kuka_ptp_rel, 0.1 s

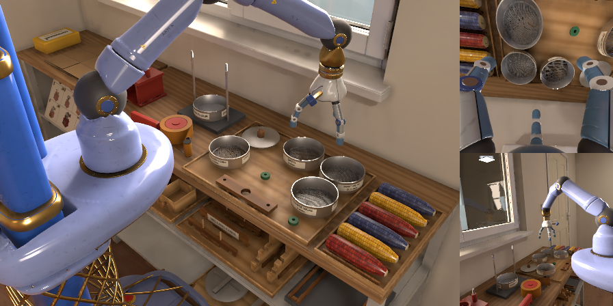R joints 19 46 -21 78 17 60 -109, 524 -294 937, -1 1 -100, 42 91 0, 141, tips 0 -78 146, 68 39 146, -68 39 146. Torso joints 555. Base. Camera -382 -800 1591, 59 55 -59, 68 -74 -2

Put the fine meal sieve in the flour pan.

PTP_REL {A1 1.55, A2 3.69, A3 0.58, A4 -4.02, A5 0.82, A6 -0.06, A7 0.72}
GRIP(140.1)
